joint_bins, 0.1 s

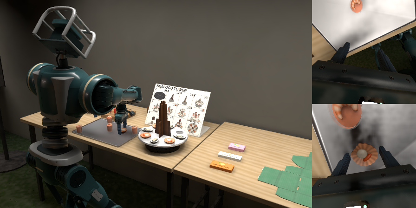R joints 76 -11 -110 50 -91 68 -48, 485 88 771, 1 0 -100, -94 -35 -1, 77. L joints 65 52 -73 129 75 -97 39, 341 180 911, 1 0 -100, -58 -82 0, 73. Torso joints 398. Base. Camera -759 -1151 1543, 75 58 -32, 61 -79 0

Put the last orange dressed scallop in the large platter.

128 128 128 128 128 128 128 171 128 128 128 128 128 128 128 169 128 128 128 128
